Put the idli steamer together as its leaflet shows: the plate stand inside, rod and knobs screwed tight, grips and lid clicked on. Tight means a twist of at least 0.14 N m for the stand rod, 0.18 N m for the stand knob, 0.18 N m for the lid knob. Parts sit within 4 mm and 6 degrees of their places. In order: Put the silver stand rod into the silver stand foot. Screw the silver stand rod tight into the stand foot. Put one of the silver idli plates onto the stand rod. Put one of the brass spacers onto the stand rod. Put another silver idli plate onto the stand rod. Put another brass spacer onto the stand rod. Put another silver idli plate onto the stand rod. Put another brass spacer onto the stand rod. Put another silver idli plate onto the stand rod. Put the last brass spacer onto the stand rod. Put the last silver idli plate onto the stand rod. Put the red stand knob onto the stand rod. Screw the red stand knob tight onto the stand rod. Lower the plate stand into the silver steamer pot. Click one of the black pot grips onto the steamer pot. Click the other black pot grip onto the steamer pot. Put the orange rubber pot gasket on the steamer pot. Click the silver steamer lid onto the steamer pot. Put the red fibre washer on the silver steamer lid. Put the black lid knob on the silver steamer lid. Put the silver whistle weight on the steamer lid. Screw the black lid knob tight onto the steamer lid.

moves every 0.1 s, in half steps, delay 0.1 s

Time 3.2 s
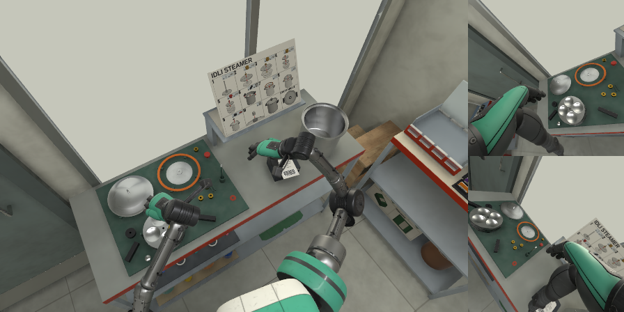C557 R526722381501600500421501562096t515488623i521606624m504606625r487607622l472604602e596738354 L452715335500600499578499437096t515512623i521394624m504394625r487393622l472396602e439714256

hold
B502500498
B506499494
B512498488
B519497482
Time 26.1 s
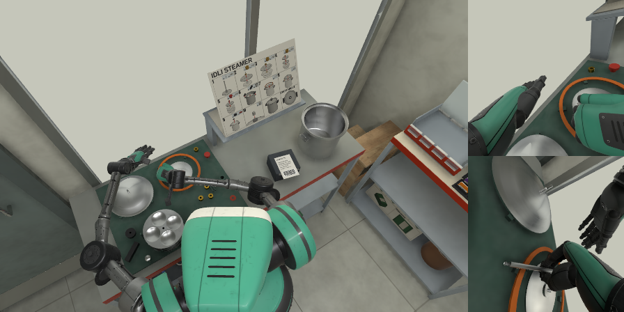C557 R426805414514589542406499534000t515542623i523549625m506549624r490543556l478542551e526773382 L405792421526597503510500400027t556396574i526360601m504346602r483355598l461380589e392747311

hold
Rt501504498i500501499m500502499r500499502l500499501
Rt500492501i501512502m500512501r500499503l501497503
Rt500484501i501518501m500517501r500498508l501497508
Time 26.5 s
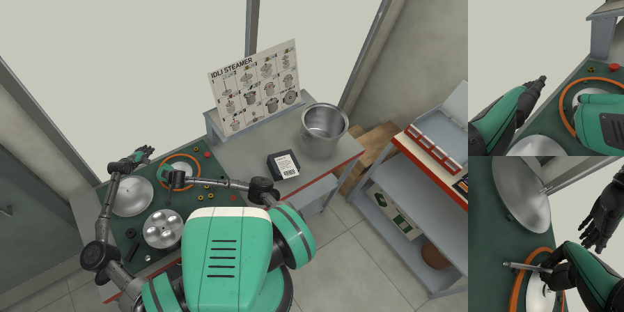C557 R426805414514590542406498534000t515542623i523549624m506550624r490542557l478541551e526773382 L405793421526597503510500400027t556396574i526360601m504346602r483355598l461380589e392747311

Rm500517502r500498507
Rt500490501i501518501m500511501
R502500501i500516500m500504500r500500502
R502482501i500514500r500500502l500501501
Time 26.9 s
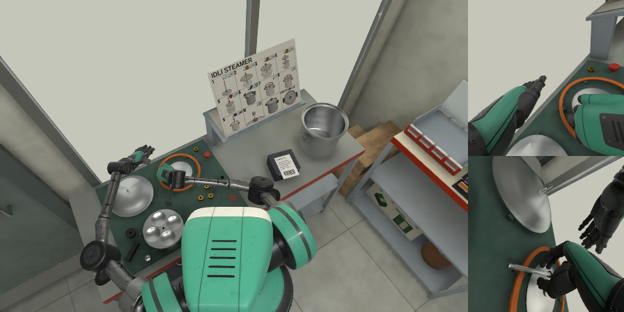C557 R426806414514590542406499534024t515527624i523563624m506568625r490540564l479539559e526773382 L405792421526597503510500400027t556396574i526360601m504346602r483355598l461380589e392747311

R500458500i500504500m500499500
R499448497i500496501
R499454497i500493501
R500474500
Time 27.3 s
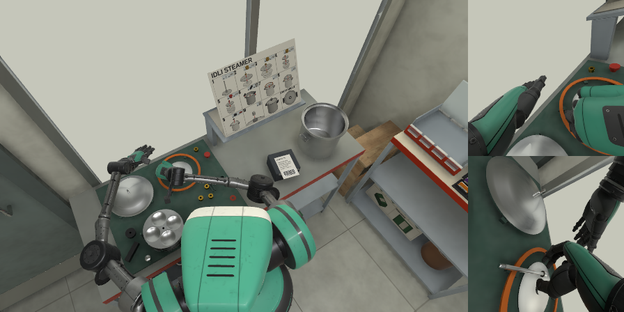C557 R426798414514589542406499534030t515525625i524572625m506569625r490540566l478539560e525771384 L404792421526597503510500400027t556396574i526360601m504346602r483355598l461380589e392747311

hold
hold
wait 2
Rt500499500i500502500m500499500
Rt500492501i499511502m500491494
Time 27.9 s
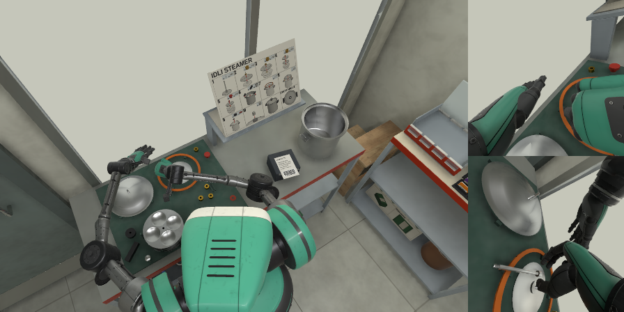C557 R426796414514589542406499534029t515525625i523569626m506568625r490540566l478539560e525770384 L404793421526597503510500400027t556396574i526360601m504346602r483355598l461380589e392747311

Rt499478502i496524502m499478477
Rt500469500i494530499m500478462
Rt500472497i494524496m500489462
Rm501497475
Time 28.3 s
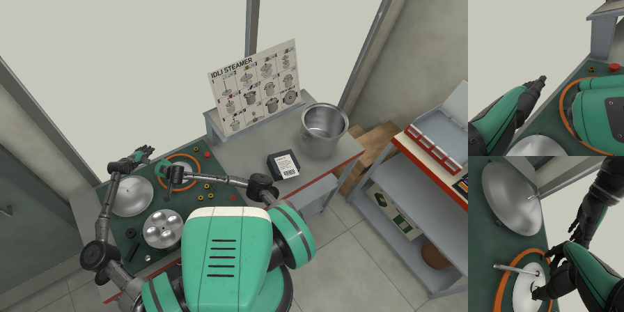C557 R426796414514589542406499534062t515495625i518600626m505544587r490540566l478539560e525770384 L404793421526597503510500400027t556396574i526360601m504346602r483355598l461380589e392747311

Ri497505498
Rm500499495
hold
R502500496500498500500t501510501i500495501
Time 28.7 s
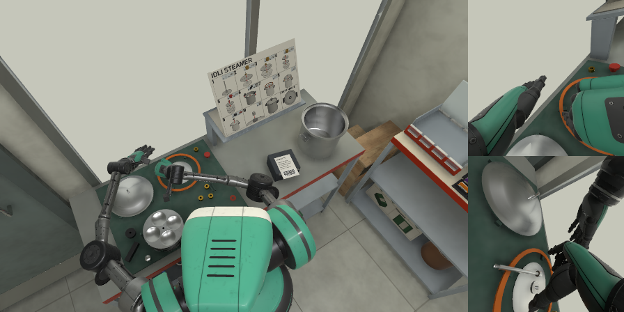C557 R426796414514589542406499534072t515488623i515605624m506544575r490540566l478539560e525770384 L404793421526597503510500400027t556396574i526360601m504346602r483355598l461380589e392747311

R502502490500492500500t500515501i500489501
R502504481500486500500t500514499i500488501
R503506475498482499500t500511493i500491498
R503508469498478499500t501512486i500491490
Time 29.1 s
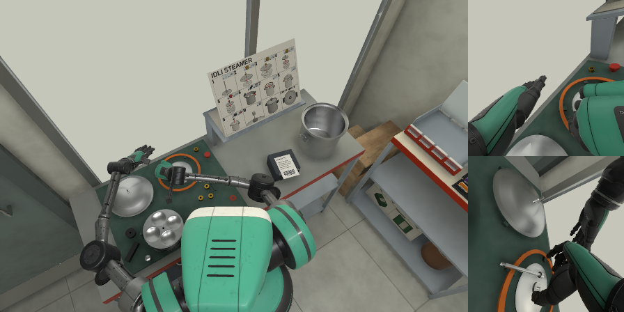C557 R426797410511590543403499526047t515505622i515591625m506544575r490540566l478539560e527771384 L404793421526597503510500400027t556396574i526360601m504346602r483355598l461380589e392747311

R505512465498474499500t501511485i501488483
R507514461498472499500t501509489i501489485
R506512463498472499500t501511495i501490492
R505510469498476499500i501490498
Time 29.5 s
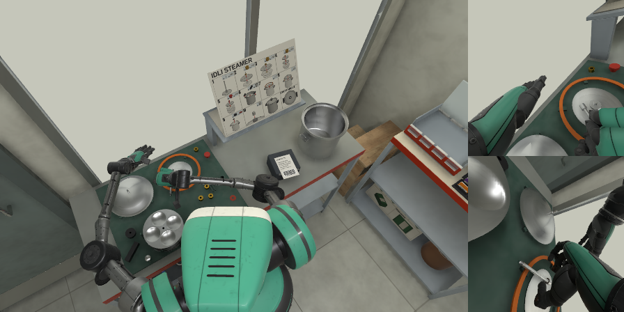C557 R427799404504590544400500509028t516517607i516577609m506544575r490540566l478539560e531773384 L404793421526597503510500400027t556396574i526360601m504346602r483355598l461380589e392747311

R503508475498480499500t500505499i501495499
R502504481497484501500t501506500i501495500e514496504
R501504487498490499500t500499500i500499500
R501502494500494500500i500496499m500500498r500500498l501500499
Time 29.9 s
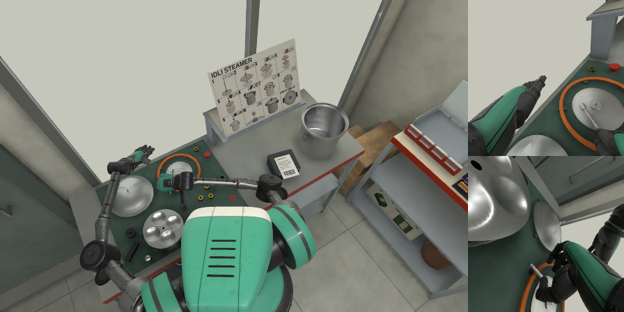C557 R427801398498590543400500494015t517526607i517569608m506544574r490540566l478539560e535773385 L404792421526597503510500400027t556396574i526360601m504346602r483355598l461380589e392747311

Rt500500499i500497500m501500500r500500499l501500500
Rt500503500
Rt500502500i500500501m500500501r500500501
Rt500502499i500497499m500500499r500500499l500500499
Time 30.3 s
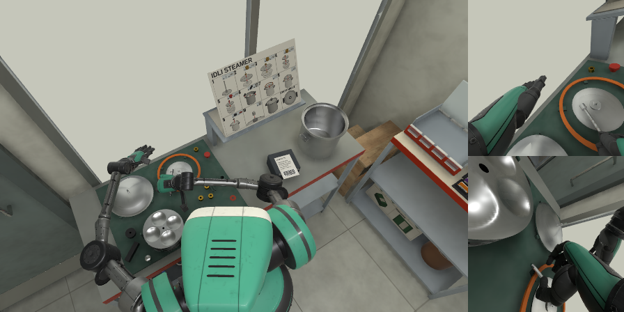C557 R427801398497590543400500493013t517526606i517566608m507544574r490540566l479539559e535773385 L404793421526597503510500400027t556396574i526360601m504346602r483355598l461380589e392747311

Rt500501500i500499500m499500500r500500501l500499500
R501498498t500501500i500498499r500500501
Ri500501500m500500501r500500501l500500501
Rt500501500
R500508500
R501522498
R499532497
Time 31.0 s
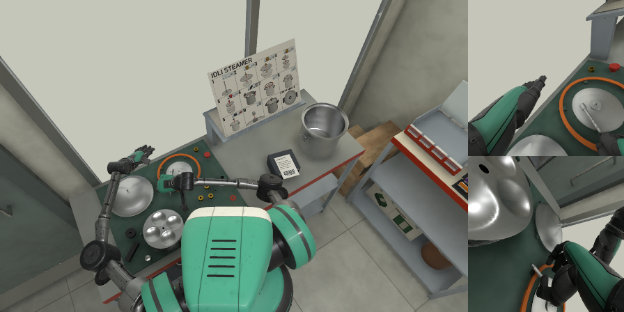C557 R427801398497590543400500493011t517528606i518566607m506543574r490540566l479539560e535773384 L404793421526597503510500400027t556396574i526360601m504346602r483355598l461380589e392747311

R500532500499498502500
R500524500
hold
hold
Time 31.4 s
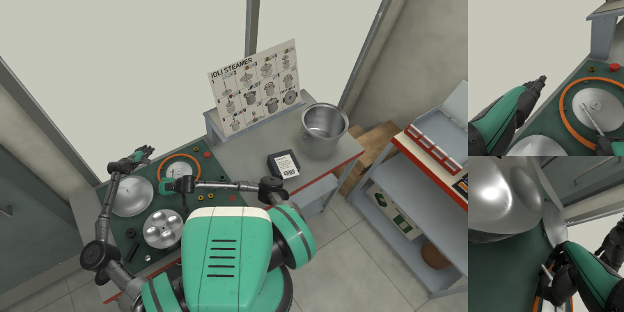C557 R427808398496590543400500492011t517529606i518566607m506543574r490540566l479539560e536775383 L404793421526597503510500400027t556396574i526360601m504346602r483355598l461380589e392747311

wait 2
Rt500502500i500498500
Rt500505500i500495500
hold
Ri500495500
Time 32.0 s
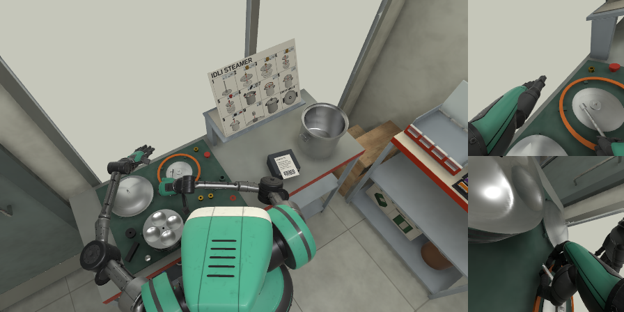C557 R427808398496590543400500492008t517530606i518564608m506543574r490540566l479539560e536775383 L404793421526597503510500400027t556396574i526360601m504346602r483355598l461380589e392747311

Ri500495500
Rt500501500i500495500
Rt501502500i501495500
Rt501503500i501495500
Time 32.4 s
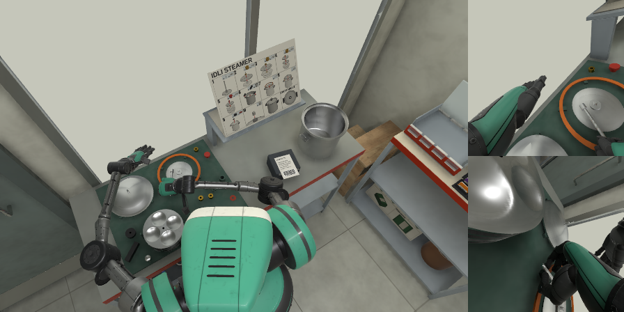C557 R427808398496590543400500492002t517534606i518558608m506543574r490540566l479539560e536775383 L404793421526597503510500400027t556396574i526360601m504346602r483355598l461380589e392747311

Rt500503500i500495500
Rt500500499i500499499
Rt500502498i500497497m500500497r500500497l500500498
Rt501504497l501500497
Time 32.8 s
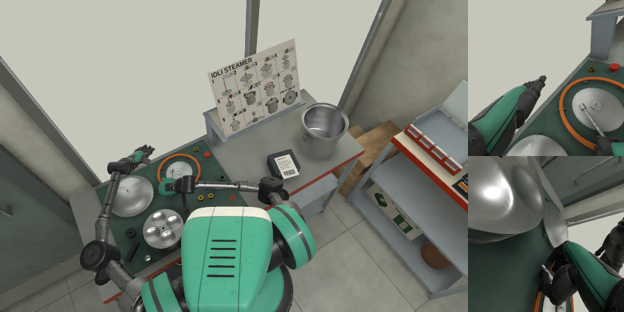C557 R427808398496590543400500492000t517535606i519555608m506543574r490540566l479539560e536775383 L404793421526597503510500400027t556396574i526360601m504346602r483355598l461380589e392747311

Rt501505498i501495498m500500497r500500497
Rm500500497r500500497l501501497
Rm500500497r500500497
Rm500500497r500500497l500500498
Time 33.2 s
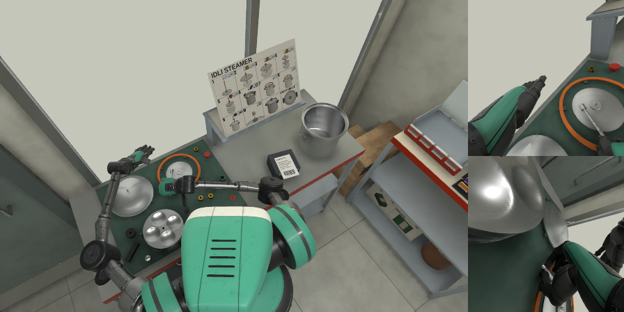C557 R427808398496590543400500492000t518535606i519554608m506544570r490540562l479540556e536775383 L404793421526597503510500400027t556396574i526360601m504346602r483355598l461380589e392747311

Rm500500497r500500497l500500498
hold
Rm500500497r500501497l500501498
hold
Rm500500497l500501498
R500498500
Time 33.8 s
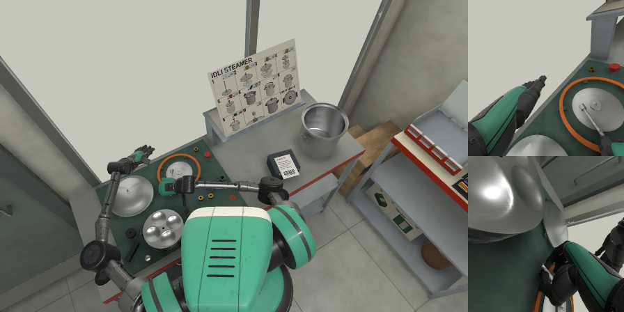C557 R427808398496590543400500492000t518535606i519554608m507544565r490541557l478541552e536775383 L404793421526597503510500400027t556396574i526360601m504346602r483355598l461380589e392747311

R499488502496502498500m500501498r500501499l500501499
R500476504492502498500
R500464509486500498500
R500456513481500498500r499501499
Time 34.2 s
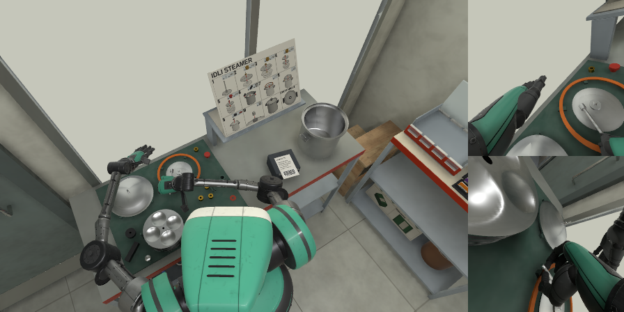C557 R427804399497593537400500493000t518535606i519554608m507545563r490542556l478542551e535773384 L404793421526597503510500400027t556396574i526360601m504346602r483355598l461380589e392747311

R498452519478500499500
R497452521478500499500
R499456526478500499500
R497458530478500499500
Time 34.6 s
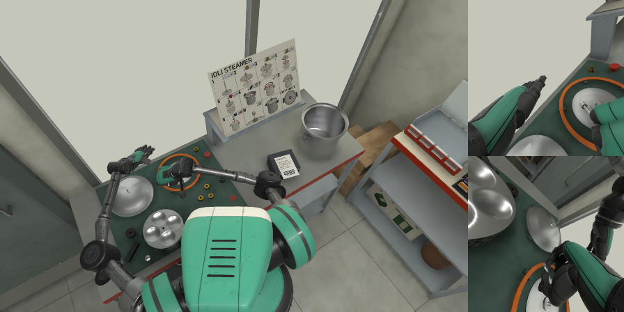C557 R427796402498597524400500492000t518535606i519554608m507545562r490542556l478542551e533770386 L404793421526597503510500400027t556396574i526360601m504346602r483355598l461380589e392747311

R497460536477500498500
R498464539477500498500
R497468540478500499500
R497472545478500499500
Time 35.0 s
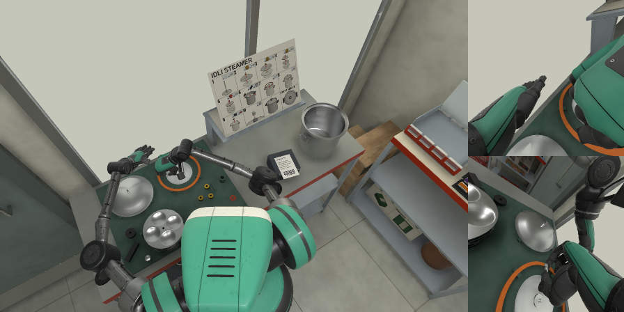C557 R426788409500600507400500492000t518535606i519554608m507545562r490542556l478542551e528764388 L404793421526597503510500400027t556396574i526360601m504346602r483355598l461380589e392747311

R498474548478502499500
R498478548478502499500
R502476545480500500500
R506474540483500499500
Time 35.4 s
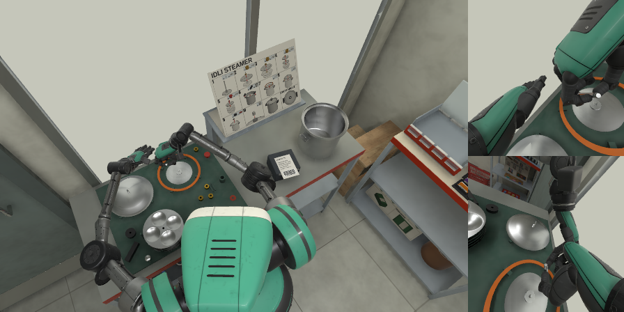C557 R426783419501599489400500492000t518535606i519554608m507545562r490542556l478542551e520756389 L404793421526597503510500400027t556396574i526360601m504346602r483355598l461380589e392747311

R515468525487500499500
R519466511492500498500
R520472505496500500500
R514480502
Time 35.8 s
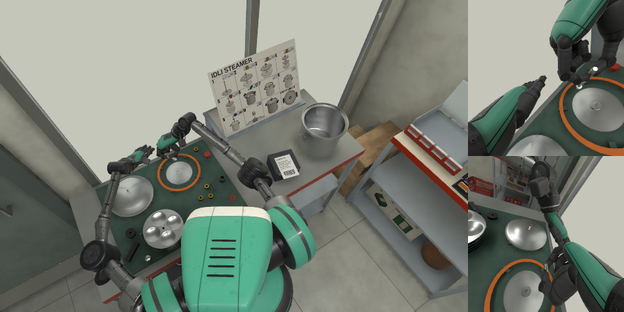C557 R429777423502598482400500492000t518535606i519554608m507545562r490542556l478542551e518751390 L404793421526597503510500400027t556396574i526360601m504346602r483355598l461380589e392747311

R508488502498500499500
hold
hold
hold
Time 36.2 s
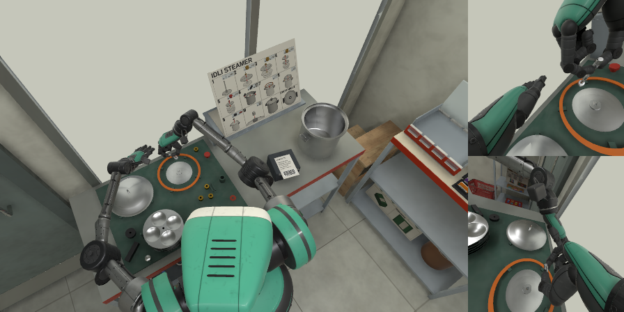C557 R430775423502598481400501492000t518535606i519554608m507545562r490542556l478542551e519750390 L404793421526597503510500400027t556396574i526360601m504346602r483355598l461380589e392747311

hold
R500496500497506503500
R500492500492512503500
R500490500488516503500
R502490501484520506500
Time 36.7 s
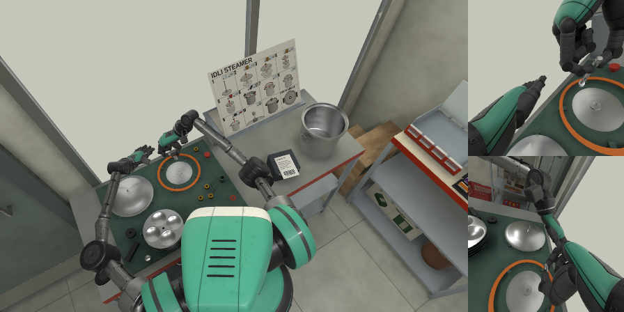C557 R430775423500598478400499496000t518535606i519554608m507545562r490542556l478542551e519751390 L404793421526597503510500400027t556396574i526360601m504346602r483355598l461380589e392747311

R503490499481522507500
R504492500481524507500
R504494502482524505500
R504498502482524505500e525516503
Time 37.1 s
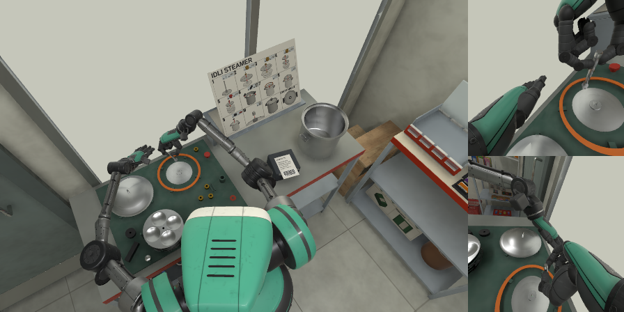C557 R430773422490593465401495515000t518535606i519554608m507545562r490542556l478542551e523755391 L404793421526597503510500400027t556396574i526360601m504346602r483355598l461380589e392747311

R506500501483524508500
R507502499481524507500
R508504502481524507500
R508506502482522505500
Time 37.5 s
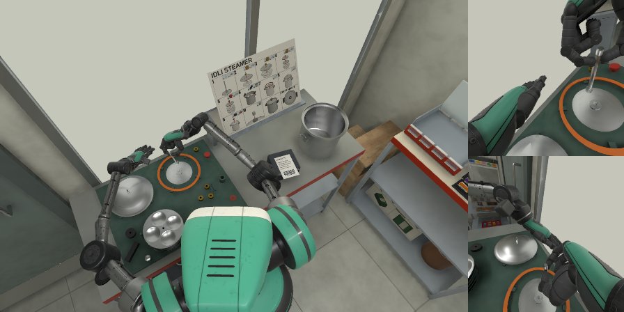C557 R431773422481588457405494531000t518535606i519554608m507545562r490542556l478542551e528759391 L404793421526597503510500400027t556396574i526360601m504346602r483355598l461380589e392747311

R509512500484522506500
R509512500484520506500
R508508502487516505500
R504504500492510503500
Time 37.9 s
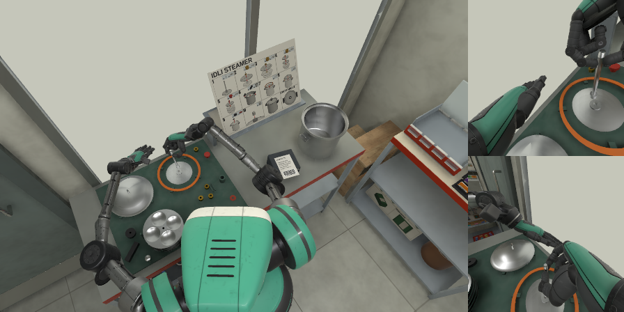C557 R432774422469581451412495547000t518535606i519554608m507545562r490542556l478542551e533765389 L404793421526597503510500400027t556396574i526360601m504346602r483355598l461380589e392747311

R503502499497506501500
hold
hold
hold
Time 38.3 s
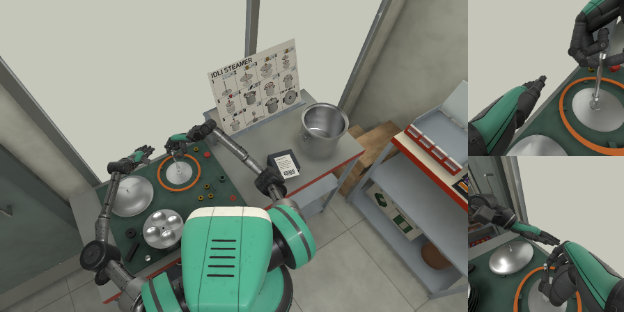C557 R433775422466579450414495551000t518535606i519554608m507545562r490542556l478542551e535766389 L404793421526597503510500400027t556396574i526360601m504346602r483355598l461380589e392747311

hold
R501502498497500501500
R503504499495500502500
R503506499494500504500t500504499i501495497r500501500
R503506499496500505500
R503508499497500503500
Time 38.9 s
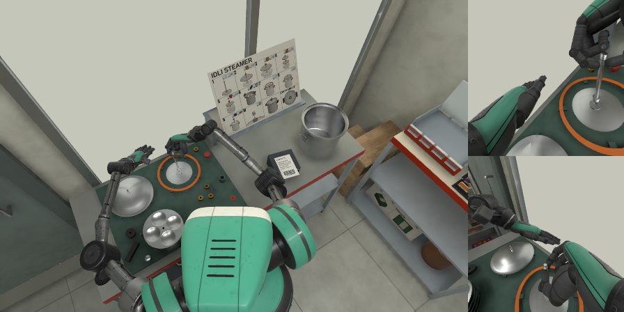C557 R433776422464577447414495552000t517535606i519554608m507545562r490543556l478542551e536768388 L404793421526597503510500400027t556396574i526360601m504346602r483355598l461380589e392747311

R503508499497500503500
R501506498
hold
hold
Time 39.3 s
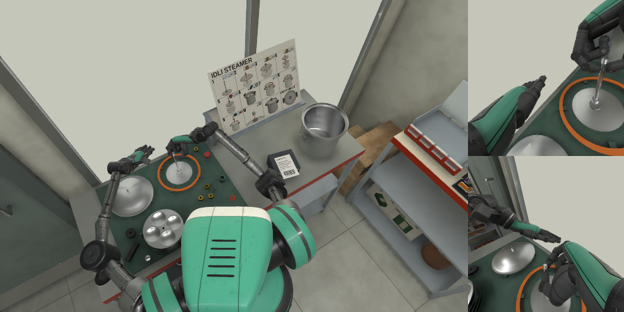C557 R433778422463575446415495552000t517535606i519554608m507545562r490543556l478542551e536769387 L404793421526597503510500400027t556396574i526360601m504346602r483355598l461380589e392747311

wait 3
R499498497
R500498496
R500498496
hold
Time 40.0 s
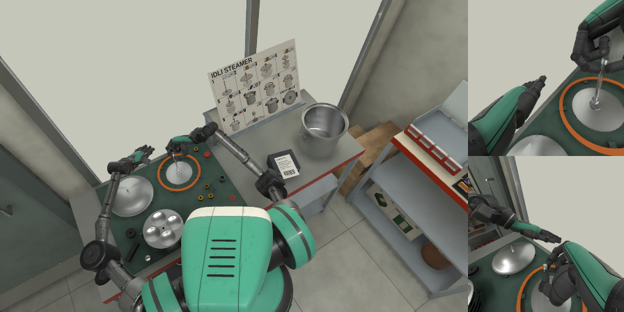C557 R433778421463575446414495552000t517535606i519554608m507545562r490543556l478542551e536769387 L404793421526597503510500400027t556396574i526360601m504346602r483355598l461380589e392747311

R501500498
R500502500
R500504500
R500506500
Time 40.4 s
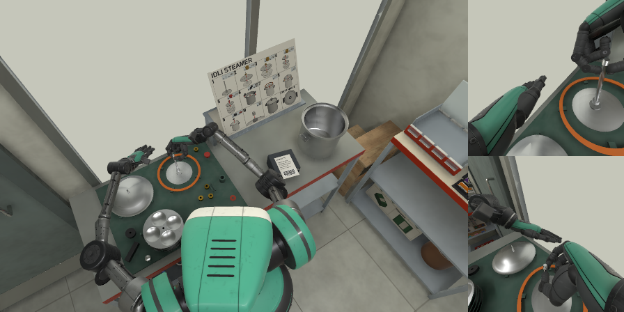C557 R433778421463575446415495552000t517535606i519554608m507545562r490543556l478542551e536769387 L404793421526597503510500400027t556396574i526360601m504346602r483355598l461380589e392747311

R501508498
R501508498
hold
R502502501
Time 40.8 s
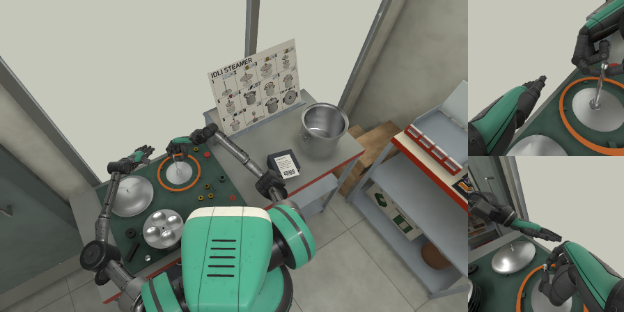C557 R433780421463575446415495552000t517535606i519554608m507545562r490543556l478542551e536770387 L404793421526597503510500400027t556396574i526360601m504346602r483355598l461380589e392747311

hold
hold
hold
hold
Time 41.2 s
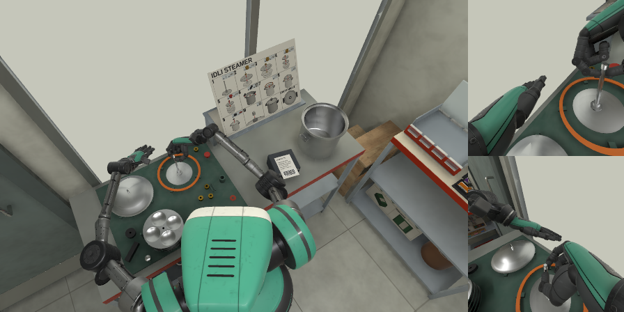C557 R433780421463575446415495552000t517535607i519554608m507545562r490543556l478542551e536770387 L404793421526597503510500400027t556396574i526360601m504346602r483355598l461380589e392747311

hold
hold
R501496498
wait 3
R500498500t501502499i500498498 L505502474500510504500
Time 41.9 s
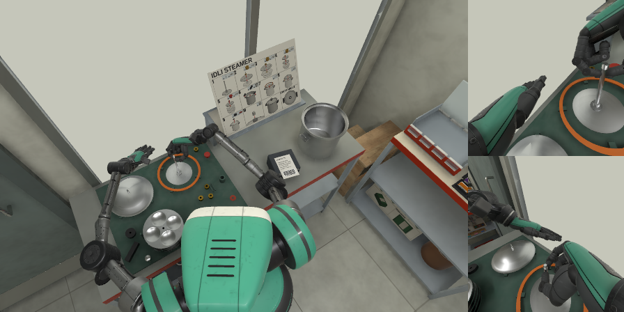C557 R433780421463575446415495552000t517535607i519554608m507545562r490543556l478542551e536770387 L404793421526597503510500400027t556396574i526360601m504346602r483355598l461380589e392747311

R500498500500498500500t500501500i500499500 L509506451498518508500
Rt500499500i500501500 L510510441498522510500
Rt500498500i500502500 L511508441498522510500e475498458
R500498500500502500500t500497500i500502499 L511508443498522510500e478496457
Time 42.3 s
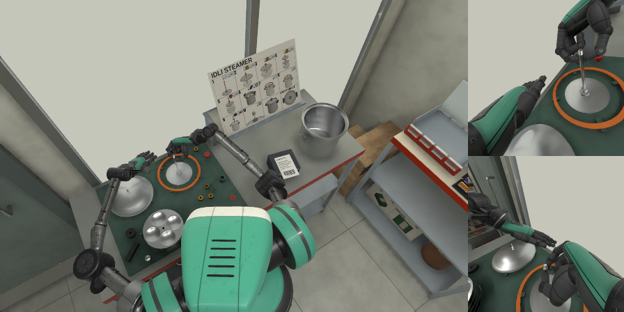C557 R433780421463575445414495551001t517534607i519556609m507545562r490543556l478542551e536770387 L406794410519598499495500400027t556396574i526360601m504346602r483355598l461380589e387748302

Rt500497500i500503500 L511508443498524508500e481498460
Rt500492500i499510500m500499504r500498503l501498502 L511508443498524508500
R501502498t499489500i498514499m500499506r500497504l500499503 L511510441498522510500
Rt500492500m500500507r500498507l501498506 L511510441498522510500
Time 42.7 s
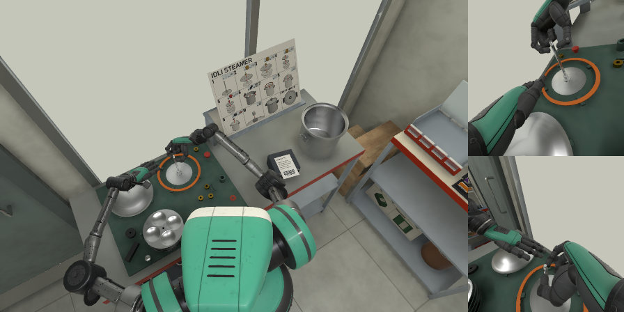C557 R433780421463575445414495552011t517528607i518562608m507544565r490542558l478541552e536769387 L408796399513599496481499402027t556396574i526360601m504346602r483355598l461380589e384748295

R502498501500498500500t500498500m500500506l500500504 L511510441498524510500
R508492512i500501500m500500505r500500504l500500502 L510508445498522510500
R514488522500500500500m500500504l500500502 L509508447498520508500
R516484527r500500502 L510508450497520507500
